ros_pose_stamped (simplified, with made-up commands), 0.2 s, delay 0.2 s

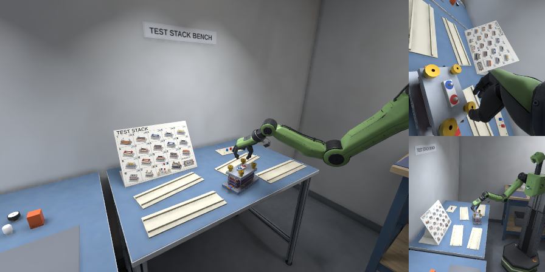R 647 -303 135, 5 -32 -95, 100 6 3, 35, tips 14 22 124, 24 72 126, 6 72 126, -10 40 66. Base. Camera 539 613 559, 32 -89 -32, -94 -34 1
pose: {position: {x: 0.6466, y: -0.3030, z: 0.1350}, orientation: {x: 0.677, y: 0.717, z: -0.102, w: 0.130}}
gripper: {position: 0.0353}
thumb: {thumb_x: 0.0145, thumb_y: 0.0217, thumb_z: 0.1241}
index: {index_x: 0.0236, index_y: 0.0718, index_z: 0.1255}
middle: {middle_x: 0.0063, middle_y: 0.0721, middle_z: 0.1256}
ring: {ring_x: -0.0101, ring_y: 0.0398, ring_z: 0.0664}
base: {forward: 0.0000, left: 0.0000, turn_left: 0.000}

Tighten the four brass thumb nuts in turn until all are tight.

pose: {position: {x: 0.6423, y: -0.3117, z: 0.1108}, orientation: {x: 0.648, y: 0.737, z: -0.127, w: 0.143}}
gripper: {position: 0.0352}
thumb: {thumb_x: 0.0146, thumb_y: 0.0218, thumb_z: 0.1241}
index: {index_x: 0.0236, index_y: 0.0724, index_z: 0.1255}
middle: {middle_x: 0.0063, middle_y: 0.0720, middle_z: 0.1256}
ring: {ring_x: -0.0101, ring_y: 0.0397, ring_z: 0.0664}
